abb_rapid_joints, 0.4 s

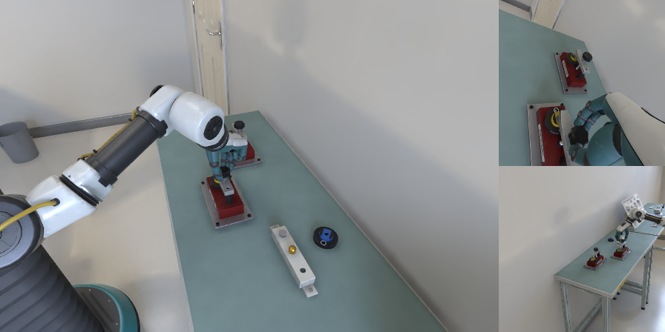R joints 19 39 91 50 -75 -17, 515 -426 119, 0 0 -100, 95 31 0, 26, tips 14 26 124, 24 66 125, 6 67 125, -10 40 61, -21 39 55. Torso joints 444. Base. Camera 147 -814 548, 61 50 -62, 64 -77 0
MoveAbsJ [19.4,39.5,90.9,50.3,-74.8,-17.2], vmax, fine, tool0;
g_MoveTo 26.1;
Set_thumb [14.5,25.7,124.1];
Set_index [24.3,66.2,124.7];
Set_middle [6.1,67.3,124.6];
Set_ring [-9.6,40.0,60.8];
Set_little [-20.9,39.5,55.2];
Set_torso [444.3];
Set_base [0.0,0.0,0.0];

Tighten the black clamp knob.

MoveAbsJ [18.5,25.2,95.3,6.1,-81.6,31.1], vmax, fine, tool0;
g_MoveTo 11.3;
Set_thumb [17.1,45.3,118.4];
Set_index [22.7,57.3,122.3];
Set_middle [5.9,58.9,122.0];
Set_ring [-9.6,40.5,58.1];
Set_little [-20.9,39.9,52.9];
Set_base [-0.1,0.1,0.0];
